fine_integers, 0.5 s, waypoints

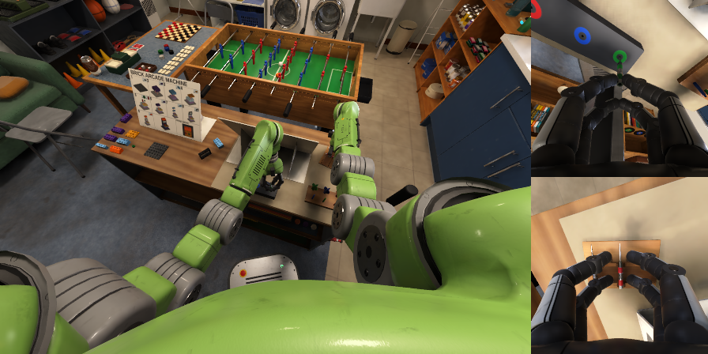R 583 -458 817, -7 -16 -98, -75 66 -5, 18, tips 18 -17 146, 18 17 147, -18 17 146, -18 -17 146. L 428 -93 874, -28 -1 -96, 2 -100 1, 3, tips 18 9 147, 18 -9 146, -18 -6 145, -18 6 145. Base. Camera 100 -13 1547, 49 -8 -87, -16 -99 0
58315,-45802,81730,12287,-27416,1780,1771,1843,-1691,14644,1842,1679,14652,-1842,1739,14630,-1842,-1679,14629,42797,-9335,87424,30986,258,-4362,275,1845,947,14658,1842,-928,14647,-1842,-553,14523,-1842,578,14519,0,0,0

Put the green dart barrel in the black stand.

58339,-45812,81723,12286,-27420,1787,1747,1843,-1681,14647,1842,1649,14619,-1842,1710,14648,-1842,-1738,14630,42859,-9323,86222,30978,259,-4346,0,1845,47,14258,1842,510,13988,-1842,456,14021,-1842,-432,14018,7,15,2
